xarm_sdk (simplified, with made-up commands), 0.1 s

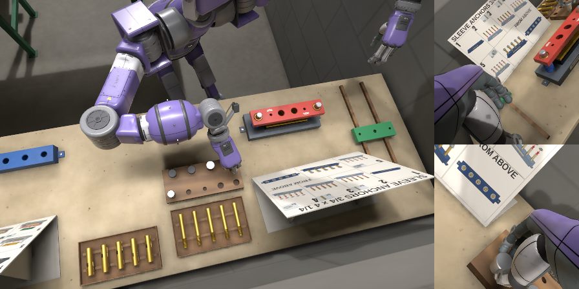R 517 -151 65, 0 0 -100, 100 -9 0, 23, tips 15 28 124, 24 66 126, 6 66 125, -10 40 61. L 505 439 208, 0 0 -100, -71 71 0, 50, tips 15 -14 124, 24 -79 125, 6 -79 125, -10 -40 66. Base. Camera 657 -340 920, -23 21 -95, 56 82 4
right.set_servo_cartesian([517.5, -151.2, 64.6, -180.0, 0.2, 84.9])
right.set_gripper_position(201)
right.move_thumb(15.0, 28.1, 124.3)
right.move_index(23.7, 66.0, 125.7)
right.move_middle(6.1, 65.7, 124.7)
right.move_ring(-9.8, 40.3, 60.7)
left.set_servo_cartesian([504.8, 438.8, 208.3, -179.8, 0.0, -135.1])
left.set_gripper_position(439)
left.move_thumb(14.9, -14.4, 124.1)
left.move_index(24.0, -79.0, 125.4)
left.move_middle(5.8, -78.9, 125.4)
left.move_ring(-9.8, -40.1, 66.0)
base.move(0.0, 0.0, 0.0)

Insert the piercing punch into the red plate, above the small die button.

right.set_servo_cartesian([517.6, -151.2, 79.8, -180.0, 0.2, 84.9])
right.set_gripper_position(71)
right.move_thumb(15.9, 36.3, 122.4)
right.move_index(23.0, 59.8, 124.5)
right.move_middle(6.1, 61.7, 124.1)
right.move_ring(-9.8, 40.8, 58.4)
left.set_servo_cartesian([504.5, 439.1, 208.7, -179.8, 0.0, -135.1])
left.set_gripper_position(442)
left.move_thumb(15.2, -14.8, 124.1)
left.move_index(24.0, -78.6, 125.4)
left.move_middle(5.8, -79.1, 125.4)
left.move_ring(-9.8, -40.1, 65.4)
base.move(0.1, 0.1, 0.0)
